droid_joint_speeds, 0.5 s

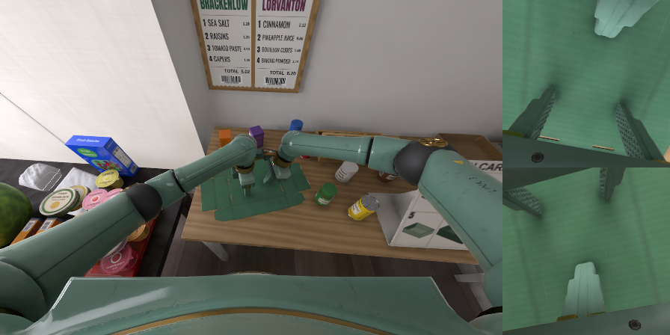R joints 73 24 -99 77 108 -64 -35, 471 -63 16, -7 34 -94, 98 22 0, 0. L joints 50 7 -64 77 80 -115 18, 452 22 17, 0 0 -100, -98 -22 0, 70. Torso joints 383. Base. Head 0 54. Camera 122 0 589, 58 0 -81, 0 -100 0

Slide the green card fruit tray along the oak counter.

[0.01, -0.02, -0.01, 0.03, -0.02, 0.01, 0.07, 1.00, -0.02, 0.03, 0.00, 0.01, -0.03, 0.04, -0.07, 0.36, 0.000, 0.000, 0.000, 0.000, 0.00, 0.00]
